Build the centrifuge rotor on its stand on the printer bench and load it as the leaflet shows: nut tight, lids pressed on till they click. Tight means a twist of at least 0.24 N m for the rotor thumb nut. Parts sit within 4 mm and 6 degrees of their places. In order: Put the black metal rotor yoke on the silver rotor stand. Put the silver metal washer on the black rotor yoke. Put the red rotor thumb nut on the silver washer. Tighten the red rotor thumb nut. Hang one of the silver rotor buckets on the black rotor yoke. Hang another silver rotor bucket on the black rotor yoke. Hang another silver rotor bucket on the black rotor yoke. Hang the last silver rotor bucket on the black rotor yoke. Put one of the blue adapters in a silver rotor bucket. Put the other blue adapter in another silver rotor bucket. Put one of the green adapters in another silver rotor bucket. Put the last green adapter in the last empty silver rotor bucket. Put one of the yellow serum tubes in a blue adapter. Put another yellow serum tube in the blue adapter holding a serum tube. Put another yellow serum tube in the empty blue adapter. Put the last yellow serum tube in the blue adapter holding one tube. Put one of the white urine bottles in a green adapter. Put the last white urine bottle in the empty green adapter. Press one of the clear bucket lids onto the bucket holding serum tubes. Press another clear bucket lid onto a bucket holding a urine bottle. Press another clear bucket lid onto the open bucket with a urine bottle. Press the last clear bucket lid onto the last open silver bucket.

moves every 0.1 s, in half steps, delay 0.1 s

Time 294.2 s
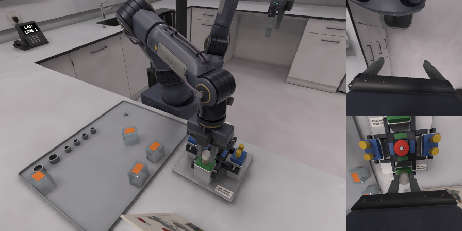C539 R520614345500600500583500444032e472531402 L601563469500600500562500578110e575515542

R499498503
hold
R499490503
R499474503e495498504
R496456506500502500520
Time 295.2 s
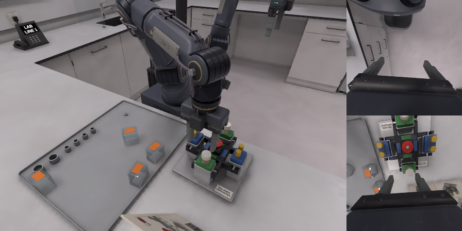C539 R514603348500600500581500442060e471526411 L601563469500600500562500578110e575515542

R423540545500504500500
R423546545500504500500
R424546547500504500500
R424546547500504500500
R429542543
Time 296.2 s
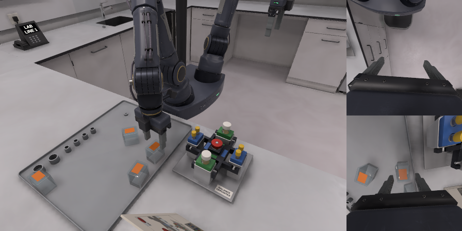C539 R479623369500600500578500437060e476516431 L601563469500600500562500578110e575515542

R499498503
hold
hold
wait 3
R503512501
R504526500
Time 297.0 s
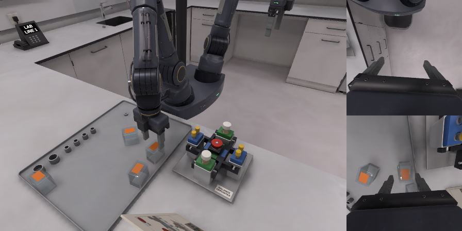C539 R479623369500600500578500437060e476516431 L601563469500600500562500578110e575515542

R504534500
R501534502
R499528503
R499518503
R501510502
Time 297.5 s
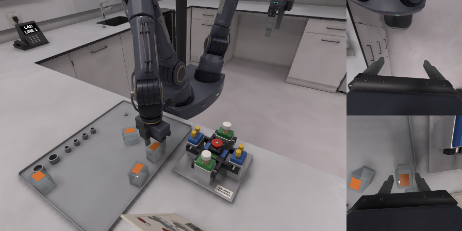C539 R479632369500600500578500437060e472519425 L601563469500600500562500578110e575515542

hold
hold
R499498503499500498460
R499498503499500498460
R499498503500500500460
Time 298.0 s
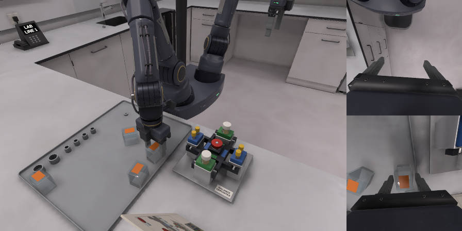C539 R479633369500600500578500437060e472519424 L601563469500600500562500578110e575515542

hold
R501498502500500500460
R501498502500500500460
R501496502498500501490
R499480503498500501490
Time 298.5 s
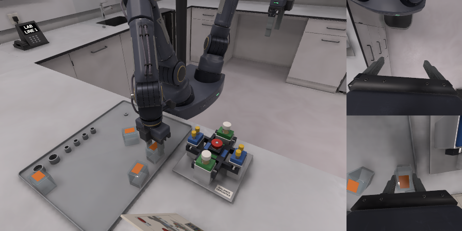C539 R479633369500600500578500437043e472519424 L601563469500600500562500578110e575515542

R499458503500500500490
R501434502
R503422501502498499500
R504432500
R506450500
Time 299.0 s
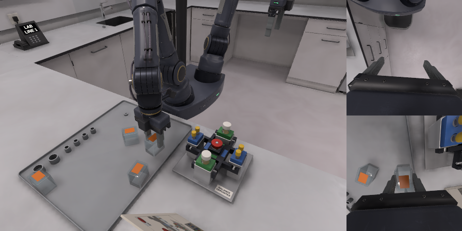C539 R480618368500600500578500438043e477515434 L601563469500600500562500578110e575515542

R504476500
hold
hold
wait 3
R498500501
hold
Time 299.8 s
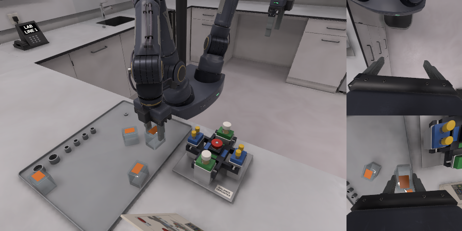C539 R481614368500600500578500438043e478515435 L601563469500600500562500578110e575515542

hold
hold
R508480499501498497500
R518462498e512496508
R538450492502498499500e509498507
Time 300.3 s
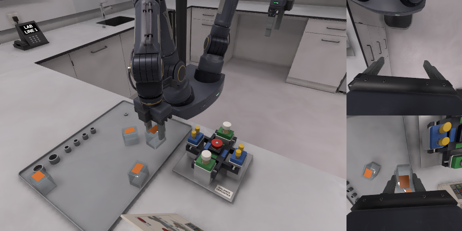C539 R482611368502600501579499438043e478515435 L601563469500600500562500578110e575515542

R558444485504498499500e499502496
R580456479
R590470473503498497500
R597476473503496497500
R597480473
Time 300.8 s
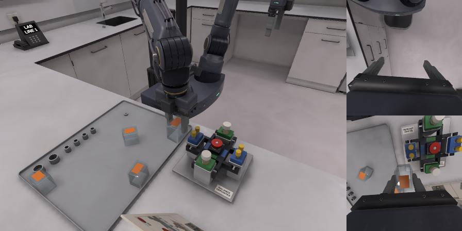C539 R504599361503600504580500440043e474518428 L601563469500600500562500578110e575515542

R598482472501498497500
R598482472503498497500
R597480473503498497500
R598482472501496497500
R591496475501496497500
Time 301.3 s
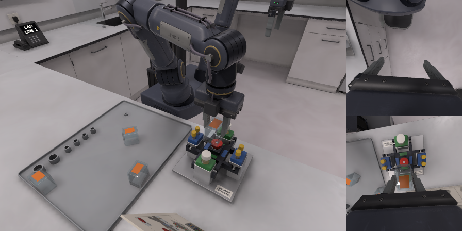C539 R528595353504600507581501442043e472527408 L601563469500600500562500578110e575515542

R581514477501498497500
R556536484503498497500e527540447
R533552492e512532464
R512548498e501520480
R503532503499498498500
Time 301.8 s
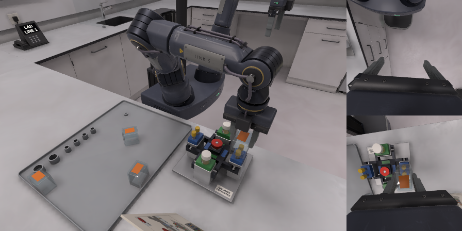C539 R544603348506599509582500443043e480538392 L601563469500600500562500578110e575515542

R500514504
R499504503
hold
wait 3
R500496504
hold
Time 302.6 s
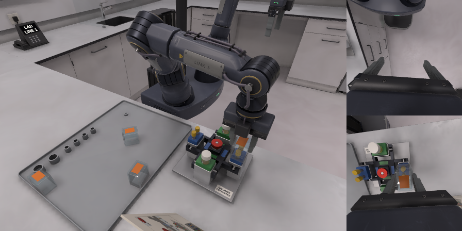C539 R545607348506599509583500444043e480539391 L601563469500600500562500578110e575515542

hold
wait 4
R499504503
R500512504
R500514504
R501510502
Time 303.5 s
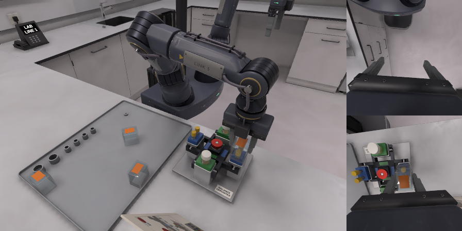C539 R545608349506599509583500444043e480539391 L601563469500600500562500578110e575515542

R502508506
R503506509
R503506508494500502500
R501508504489500506500
R501508504488500509500
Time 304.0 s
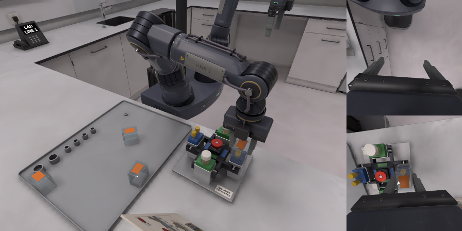C539 R545611350505600506583499444043e480539391 L601563469500600500562500578110e575515542

R501508504488500507500
R501508504491500505500
R499508503
R499510503
hold
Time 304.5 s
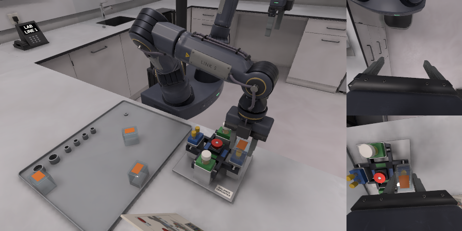C539 R546613350500600500583500444043e482538392 L601563469500600500562500578110e575515542

R499510503
hold
hold
hold
hold
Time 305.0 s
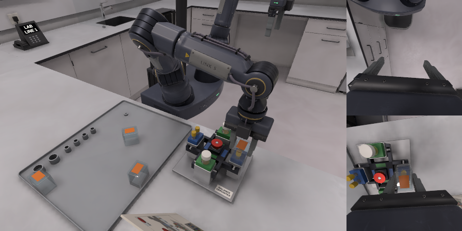C539 R546613350500600500583500444043e482538392 L601563469500600500562500578110e575515542

hold
R499506503
R499500503
R499496503
R499492503
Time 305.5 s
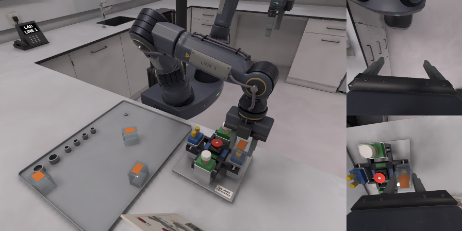C539 R546613350500600500583500444043e482538392 L601563469500600500562500578110e575515542

R499490503
hold
hold
hold
hold
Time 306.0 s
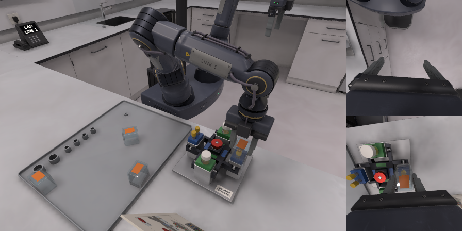C539 R546612350500600500583500444043e482537392 L601563469500600500562500578110e575515542

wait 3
R499502503
R498508501500500500515
R498506501500500500512
hold
R499502503
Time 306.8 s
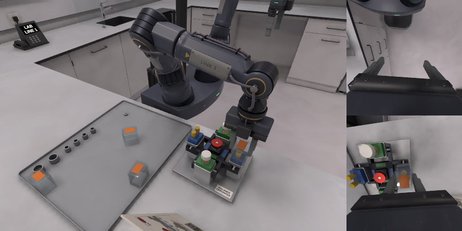C539 R546613350500600500583500444043e482538392 L601563469500600500562500578110e575515542

hold
hold
R499494503
R499478503
R498458501500498500505
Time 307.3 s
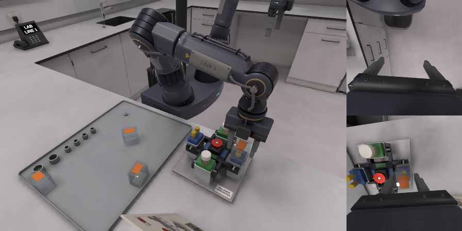C539 R545613350500600500583500444055e482537393 L601563469500600500562500578110e575515542

R490434502500486500500e492488512
R477418502500474500500e484484519
R451426499500466500500
R427448497500464500500
R408480498500466500500
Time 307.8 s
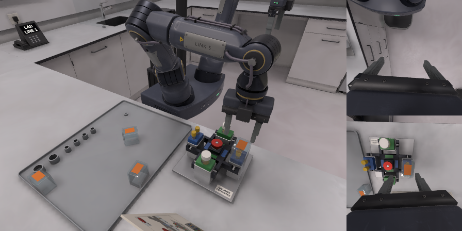C539 R538595349500600500593500462060e476532400 L601563469500600500562500578110e575515542

R398506495500468500500
R394518495500470500500
R395520494500470500500
R396522496501470502500
R394522496501472502500e483488534
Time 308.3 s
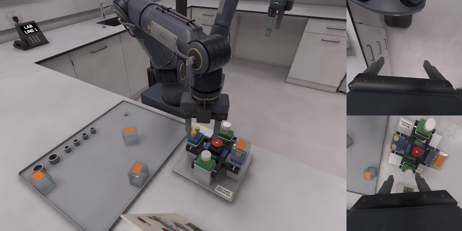C539 R513597347501600500599499488060e469526412 L601563469500600500562500578110e575515542

R394522496500472500500
R390522496500470500500
R390522496500470500500
R389522494500470500500
R393520493498472501500
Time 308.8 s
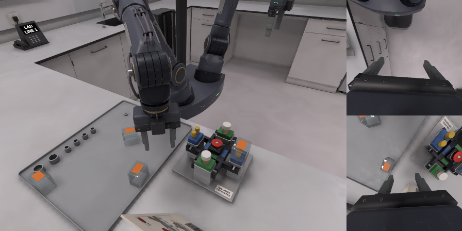C539 R481605346501600500598499518060e465523419 L601563469500600500562500578110e575515542

R389520494499472503500
R394520495501470502500
R392522497500470500500e459524492
R394522496498472501500e455526493
R394520496499472503500
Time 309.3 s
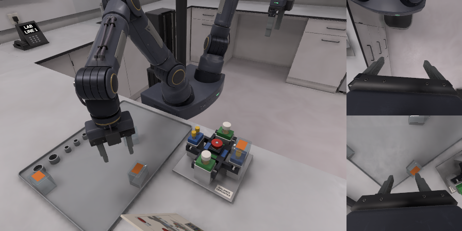C539 R454610344501600500591499542060e458527418 L601563469500600500562500578110e575515542

R396520496500470500500
R392520495500470500500
R392520495498472501500
R392520495499472503500
R392522495501470502500
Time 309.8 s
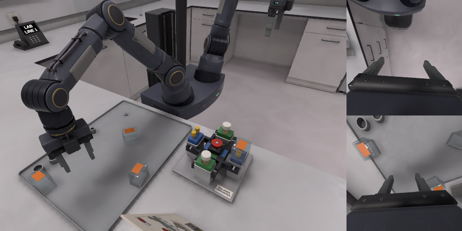C539 R425616342501600500576499565060e445537415 L601563469500600500562500578110e575515542

R398522495500472500500e449566483
R407520496498474501500
R419514496499478503500
R441510496499484503500
R463506499500490500500
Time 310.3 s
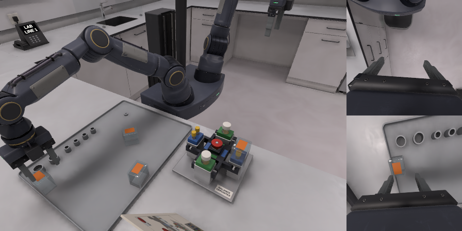C539 R397622340501600501556499583060e432555409 L601563469500600500562500578110e575515542

R481502501
hold
hold
hold
hold
hold
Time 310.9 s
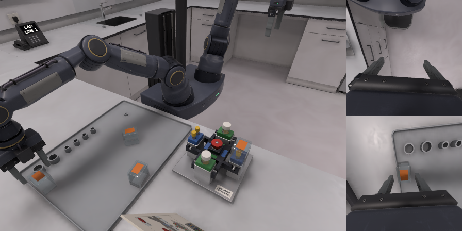C539 R393623340501600501554499584060e432558408 L601563469500600500562500578110e575515542

R503498501
hold
R503498501
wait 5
R501512502498498501500
R500526500
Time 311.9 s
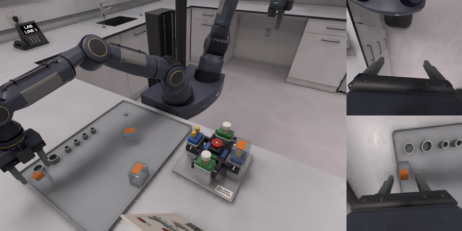C539 R393623340501600501554499584060e432558408 L601563469500600500562500578110e575515542

R498532501
R500532500
R501528502
R503518503
R501508504
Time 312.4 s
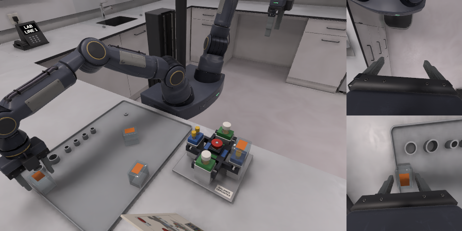C539 R393631339501600500553500585060e430560408 L601563469500600500562500578110e575515542

hold
hold
R501498502500500500460
R501498502500500500460
R501498502500500500460
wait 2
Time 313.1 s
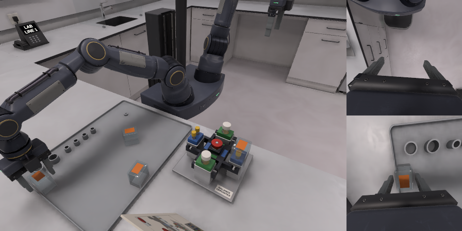C539 R393633340500600500553500585055e430560408 L601563469500600500562500578110e575515542

R501498502500500500460
R501498502500500500490
R501498502500500500490
R501496502500500500490
R501480502
R501458502
R503434503
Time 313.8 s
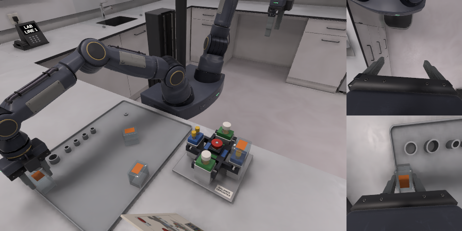C539 R393630340501600500553499585043e431559408 L601563469500600500562500578110e575515542

R503422503
R505430502
R508454504501500502500
R505476502
R501490504
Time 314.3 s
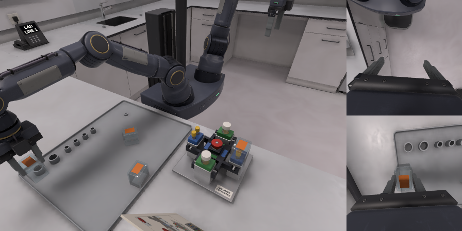C539 R394615340500600500553500585043e434554408 L601563469500600500562500578110e575515542

hold
hold
R510480503
R524462506e506480511
R548450514
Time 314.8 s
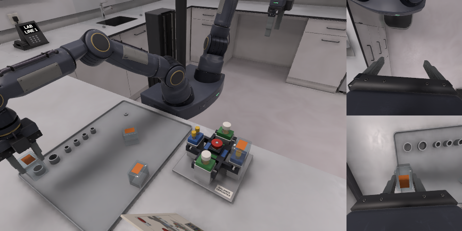C539 R395613340500600500553500585043e435553408 L601563469500600500562500578110e575515542

R570448521503502501500
R589460527
R600478527
R607488529501500502500e567428533
R608490526e583432523
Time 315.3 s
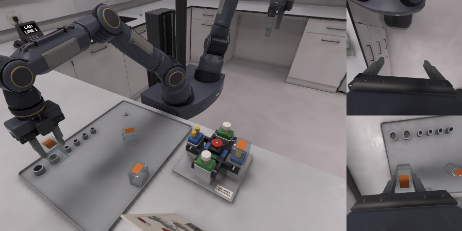C539 R415602345498600502554500584043e444536417 L601563469500600500562500578110e575515542

R608490528e588440519
R605490530502500499500e577454523
R605488530503500501500
R604484528
R606486527
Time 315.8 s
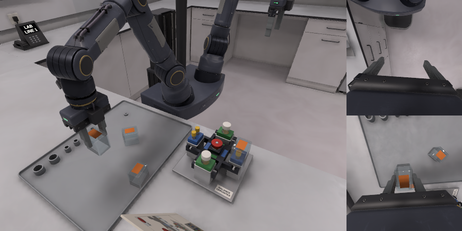C539 R444600352496600503554500584043e466521424 L601563469500600500562500578110e575515542

R607488529502502499500
R607488529503502501500
R606490527
R603492526
R604492528501500502500
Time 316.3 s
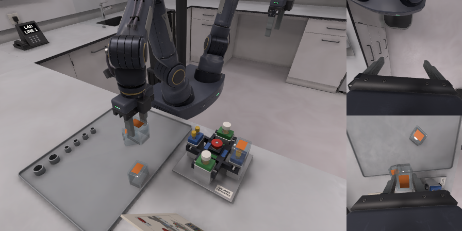C539 R476597359495600504555500583043e479515433 L601563469500600500562500578110e575515542

R604490528e513494512
R606490527e503498503
R605490525502500499500e485506488
R608488526502500499500
R604488528503502501500
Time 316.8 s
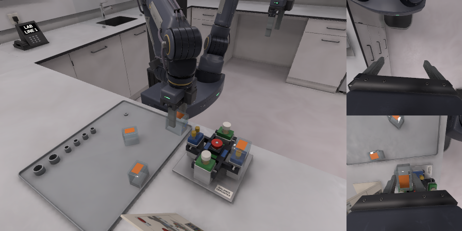C539 R505595366493600505555500583043e477516431 L601563469500600500562500578110e575515542

R604488528
R603490526
R601494526500500500500
R594506525501500502500
R579520522
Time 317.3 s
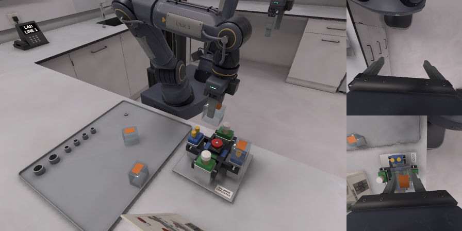C539 R530593372492600506556500583043e469527411 L601563469500600500562500578110e575515542

R550542515
R522556509500502500500
R506550504e505522473
R501536502
R499518503
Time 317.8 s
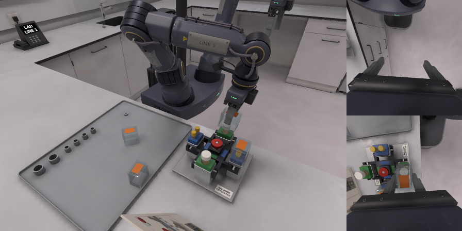C539 R543605375491599506556500583043e475535396 L601563469500600500562500578110e575515542

hold
hold
hold
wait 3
R497498503
hold
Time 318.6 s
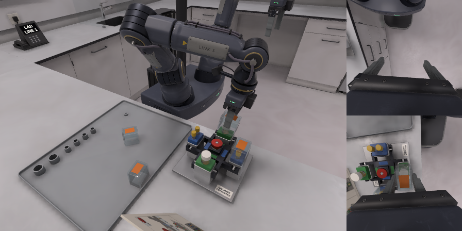C539 R542607375491599506556500583043e474535396 L601563469500600500562500578110e575515542

hold
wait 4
R501504502
R501512502
R499514503
R499510503
